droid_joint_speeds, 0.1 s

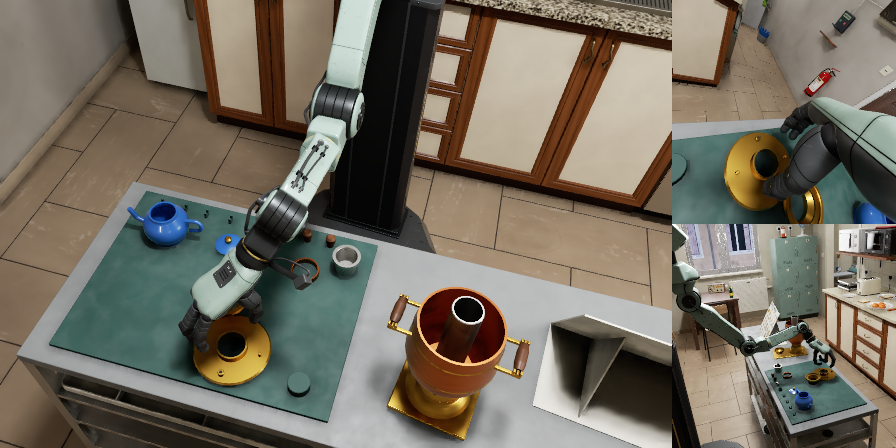R joints -3 35 70 -26 -77 44, 788 -36 96, 1 -1 -100, 76 -66 2, 84, tips 20 4 149, 31 109 150, 8 107 150, -13 48 80. Torso joints 691. Base. Camera 1274 299 1093, -61 -18 -77, -33 94 4

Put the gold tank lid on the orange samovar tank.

[0.00, -0.02, -0.14, -0.02, 0.14, 0.07, 0.32, 0.000, 0.014, 0.000, 0.000, 0.000, 0.000, 0.000, 0.000, 0.000, 0.000, 0.000, 0.000, 0.000, 0.000, 0.000, 0.00]
